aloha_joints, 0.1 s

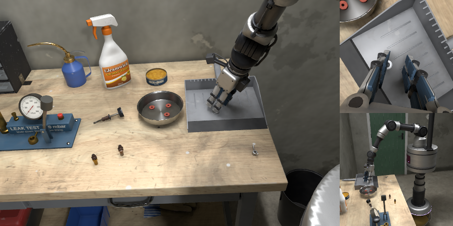R joints -13 72 77 43 17 106, 629 190 35, 25 27 -93, 74 -68 1, 37. Torso joints 255. Camera -144 309 657, 76 4 -65, 0 -100 -7
[-0.225, 1.253, 1.345, 0.749, 0.303, 1.844, 0.31, 0.255]

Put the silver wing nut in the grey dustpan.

[-0.224, 1.237, 1.362, 0.753, 0.302, 1.839, 0.31, 0.255]
